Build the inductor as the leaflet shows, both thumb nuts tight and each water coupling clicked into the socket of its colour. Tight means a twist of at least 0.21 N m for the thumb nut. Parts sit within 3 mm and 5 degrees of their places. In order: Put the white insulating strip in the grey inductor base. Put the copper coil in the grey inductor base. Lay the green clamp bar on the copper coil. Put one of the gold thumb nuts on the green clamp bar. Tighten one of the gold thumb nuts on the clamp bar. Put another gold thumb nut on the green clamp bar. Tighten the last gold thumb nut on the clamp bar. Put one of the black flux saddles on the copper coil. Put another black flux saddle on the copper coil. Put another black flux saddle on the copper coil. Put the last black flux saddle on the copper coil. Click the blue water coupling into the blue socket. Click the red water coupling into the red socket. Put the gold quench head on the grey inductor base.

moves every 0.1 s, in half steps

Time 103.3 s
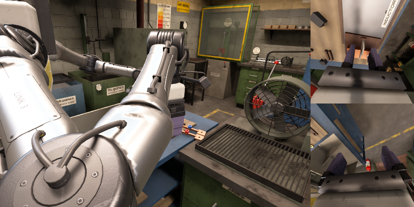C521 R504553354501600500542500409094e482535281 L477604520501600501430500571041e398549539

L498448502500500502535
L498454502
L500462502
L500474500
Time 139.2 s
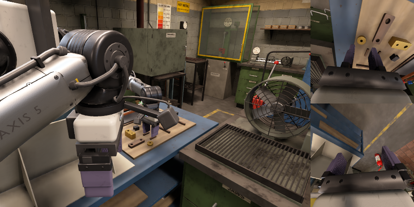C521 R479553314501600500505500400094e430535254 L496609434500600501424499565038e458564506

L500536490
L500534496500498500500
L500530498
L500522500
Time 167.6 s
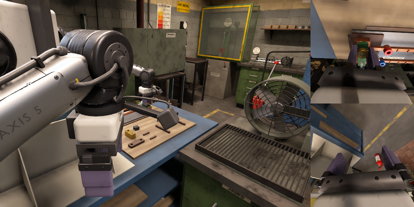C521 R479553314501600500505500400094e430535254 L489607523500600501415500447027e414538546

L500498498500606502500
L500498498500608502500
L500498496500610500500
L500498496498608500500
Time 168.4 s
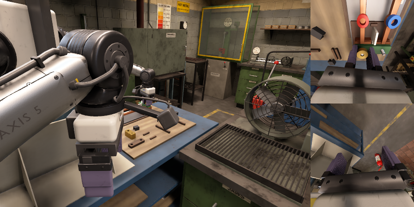C521 R479553314501600500505500400094e430535254 L489607523501600501451500587027e414536547

L498496496500608502500
L498496498500610502500
L498496498500610502500
L498498498500608500500
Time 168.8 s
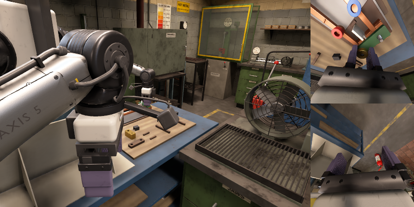C521 R479553314501600500505500400094e430535254 L488607523500600500530500595027e415536547

L498498498500608500500
L498498498500610500500
L498498498500610500500
L498496500500608500500
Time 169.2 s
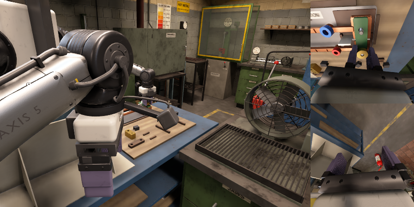C521 R479553314501600500505500400094e430535254 L488607523500600500590500544027e415535547

L496496500500608500500
L496496500500608500500
L496496500500610500500
L496496500500610500500e502488502
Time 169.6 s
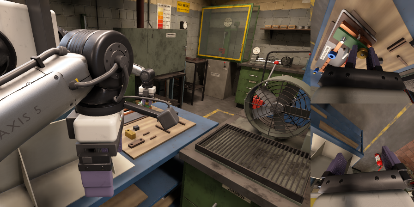C521 R479553314501600500505500400094e430535254 L489607523500600499594500465027e415535547

L498496500500608500500
L498496498500608500500
L498496498500608500500
L500496498500606500500
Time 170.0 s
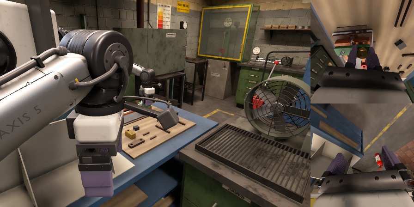C521 R479553314501600500505500400094e430534254 L489607523500600500540500408027e415533547

L500496498500588500500
L498496498500562500500
L498496498500534500500
hold
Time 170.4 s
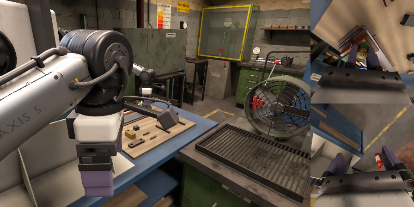C521 R479553314501600500505500400094e430534254 L489607523500600500493500400027e415533547

hold
L500496496500500500515
L500496496500500500506
hold
hold
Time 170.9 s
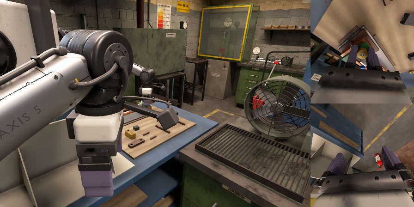C521 R479553314501600500505500400094e430534254 L489607523500600500492500400031e416533547

hold
hold
L498500502500498500500
L498500502500478500500
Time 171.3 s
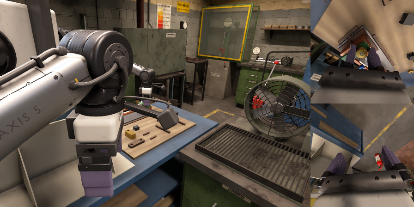C521 R479553314501600500505500400094e430534254 L489607523500600500495500400033e415533547

L500500500500454500500
L500500500500426500500
L500500500500404500500
L500498500500394500500
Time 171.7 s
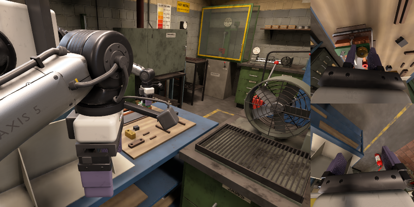C521 R479553314501600500505500400094e430534254 L489607523500600500553500415033e415534547

L500500500500392500500
L500500500500392500500e502498500
L500502500500392500500
L500500500500394500500
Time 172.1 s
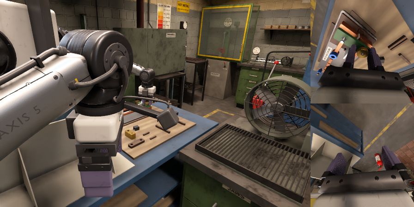C521 R479553314501600500505500400094e430534254 L488607523500600500598500480033e415534547

L500500500500394500500
L500500500500392500500
L500500500500392500500
L500500500500394500500
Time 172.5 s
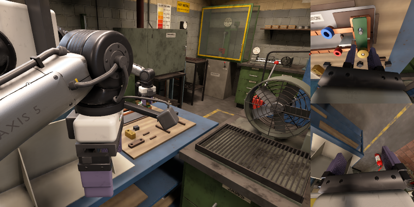C521 R479553314501600500505500400094e430534254 L488607523501600500582499557033e415535547

L498500500500394500500
L500498500500394500500
L500498500500392500500e502496502
L500500500500392500500
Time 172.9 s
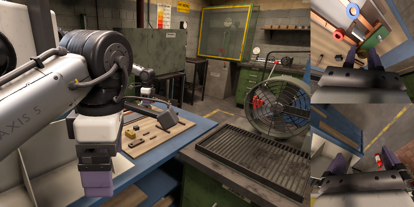C521 R479553314501600500505500400094e430535254 L488607522500600501515499599033e415535547

L500500500500394500500
L500500500500392500500
L500500500500392500500
L502500500500392498500
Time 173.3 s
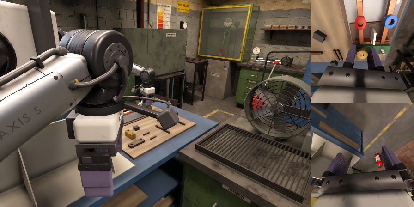C521 R479553314501600500505500400094e431535254 L488607522500600501439499579033e414536547

L502500500500392498500
L500500500500394500500
L500500500500394500500
L500500500500392500500
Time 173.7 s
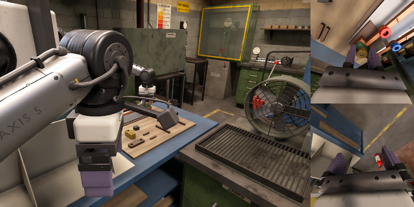C521 R479553314501600500505500400094e431535254 L489607522500600501401500510033e414537547

L500500498500392500500
L502500500500392498500e500498500
L500502500500396500500
L500502500500416500500
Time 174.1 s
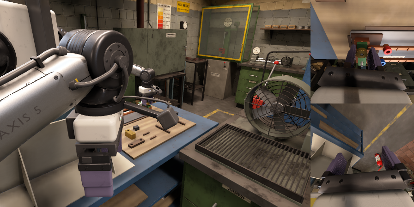C521 R479553314501600500505500400094e430535254 L489607522499600501422500437033e414538546

L500502498500440500500
L498502500500468500500
L500502500500490500500
L500500500
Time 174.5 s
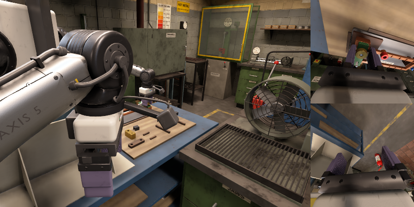C521 R479553314501600500505500400094e430535254 L489607522499600500437500422033e414538546

hold
L500500500500500500467
hold
hold
hold
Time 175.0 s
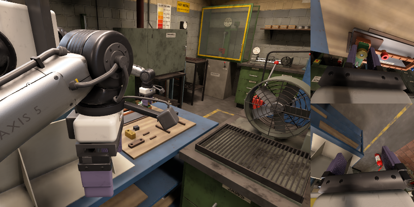C521 R479553314501600500505500400094e430535254 L489607523499600501437500422027e414538546

hold
hold
hold
hold
L498498496500522500500
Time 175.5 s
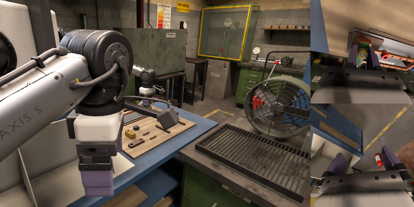C521 R479553314501600500505500400094e430535254 L489607523499600501435500424026e414538546

L498498498500548500500
L498498496500576500500
L498498496500598500500
L498498496498608500500
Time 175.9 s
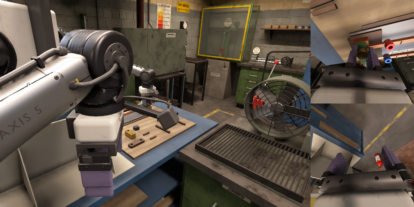C521 R479553314501600500505500400094e430535254 L489607522500600501403500474026e414538546

L498498496498608500500
L498498496500608500500
L498498496500610500500
L498498496500610502500
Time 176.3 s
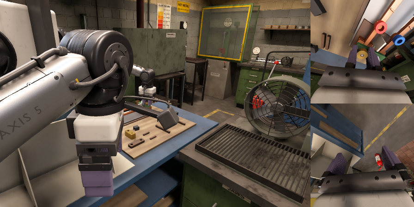C521 R479553314501600500505500400094e430535254 L489607522501600501415500552026e414537547

L498498496500608502500e504488502
L498498496500610502500
L498498496500610502500
L496498496500608502500
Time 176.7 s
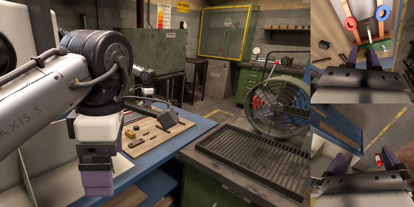C521 R479553314501600500505500400094e430535254 L488607523501600500479500598026e415536547

L496498496500608502500
L498498496500610502500
L498498496500610502500
L498496496500610500500
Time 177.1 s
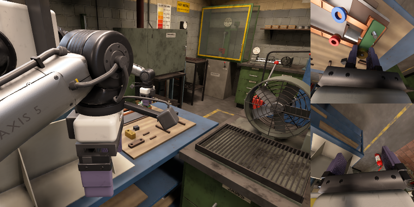C521 R479553314501600500505500400094e430535254 L488608523501600500557500582026e415535547

L496496496500608500500
L496496496500610500500
L498496496500610500500
L498496496500608500500
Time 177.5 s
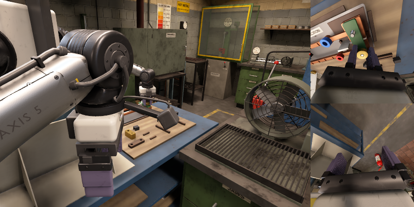C521 R479553314501600500505500400094e430535254 L488608523500600500599500516026e415535547

L498496496500610500500
L498496498500610500500
L498496498500610500500
L496496498500610500500e504490502
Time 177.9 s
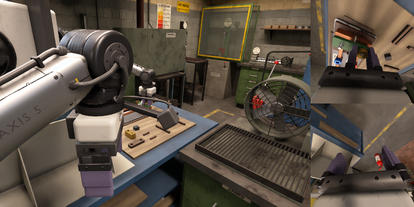C521 R479553314501600500505500400094e430535254 L489608523500600500579500439026e415535547

L496496496500608500500
L498496496500608500500
L498496496500606500500
L496496496500588500500
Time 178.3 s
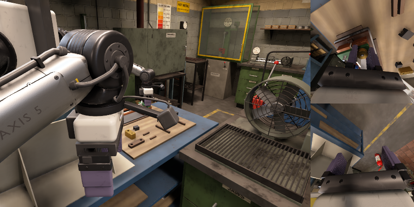C521 R479553314501600500505500400094e431535254 L489608523500600500514500401026e416534547

L496496496500562502500
L496496496500534502500
hold
L496496496500504500500
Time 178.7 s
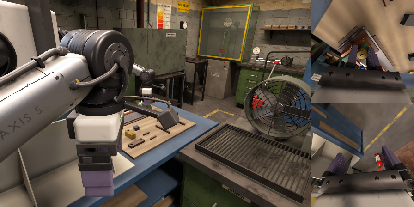C521 R479553314501600500505500400094e431535254 L489608523500600500493500400026e416533547

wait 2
L496496496500500502514
L496496496500500502507
hold
L496496496500500500500
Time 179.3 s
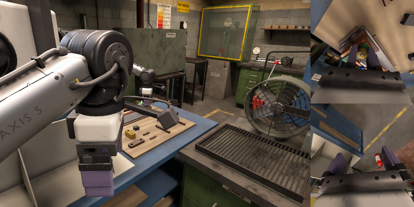C521 R479553314501600500505500400094e431535254 L489608523500600500492500400030e416533547

hold
L500500502
L500500502500496500500
L500500500500478500500
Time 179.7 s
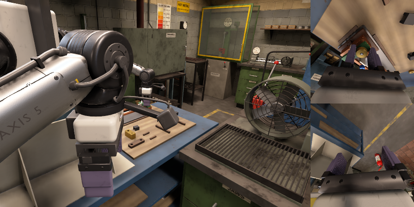C521 R479553314501600500505500400094e431535254 L489607523500600500493500400033e415533547

L500500500500454500500
L502500500500426500500
L502500500500404500500
L500500500500394500500
